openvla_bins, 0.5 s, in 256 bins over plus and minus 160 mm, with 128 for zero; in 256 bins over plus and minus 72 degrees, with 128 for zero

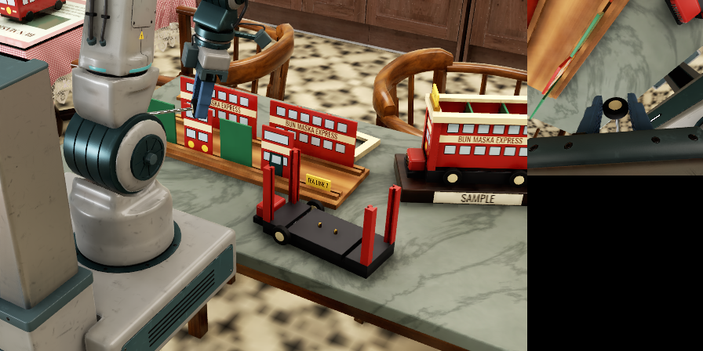R -115 -124 1380, -22 86 46, 25 50 -83, 34. Base. Camera 774, 1 -86 -52

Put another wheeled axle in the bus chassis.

209 145 85 128 108 117 66 128 128 128
